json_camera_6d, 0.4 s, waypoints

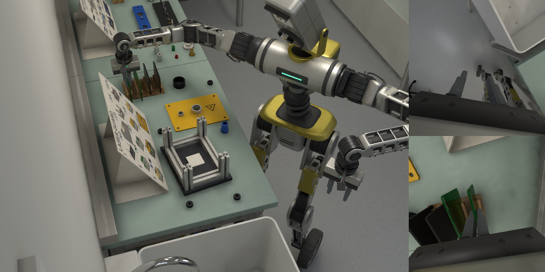R -321 -224 2177, 0 69 72, -96 21 -20, 4. L 423 181 1642, 0 70 72, -84 -39 38, 44. Base. Camera 1475, 0 -70 -72
{"right": {"position": [-0.321, -0.224, 2.177], "rotation": [0.286, 0.688, -0.666, -0.958, 0.208, -0.197], "gripper": 0.004}, "left": {"position": [0.423, 0.181, 1.642], "rotation": [-0.545, 0.603, -0.582, -0.838, -0.390, 0.381], "gripper": 0.044}, "base": [0.000, 0.000, 0.000]}

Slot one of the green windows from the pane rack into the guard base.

{"right": {"position": [-0.320, -0.243, 2.156], "rotation": [0.286, 0.688, -0.666, -0.958, 0.208, -0.197], "gripper": 0.000}, "left": {"position": [0.423, 0.181, 1.642], "rotation": [-0.545, 0.603, -0.582, -0.838, -0.390, 0.381], "gripper": 0.044}, "base": [0.000, 0.000, 0.000]}
